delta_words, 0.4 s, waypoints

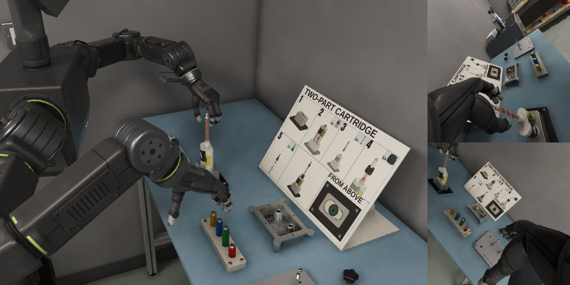R -32 489 601, 0 100 0, 85 0 53, 81, tips 13 -10 103, 18 89 104, 3 90 105, -11 90 102, -24 88 86. L -24 564 1103, 7 100 -2, -79 7 61, 36, tips 13 -15 104, 19 -63 105, 6 -64 105, -8 -33 55, -18 -33 50. Camera 772, 0 50 87, 100 0 0

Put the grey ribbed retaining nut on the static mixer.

R right 0t500500500 L left 1 up 44 away 8 tipnear 1 tipleft 5 open 1t499500500i500500500m501499500r500500500l500500500
